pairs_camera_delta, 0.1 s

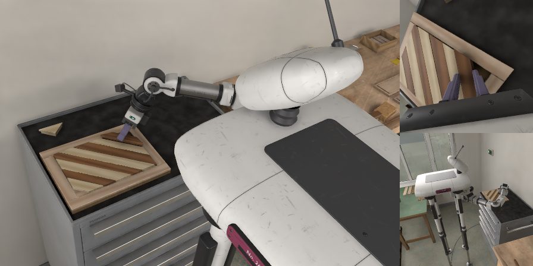R -252 3 1349, -51 71 48, 13 -48 87, 30. Base. Camera 978, 12 -74 -67

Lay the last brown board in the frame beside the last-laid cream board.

position x=+0 y=+3 z=+2 rotation rx=+2.1 ry=+0.7 rz=+0.1 grip=-29
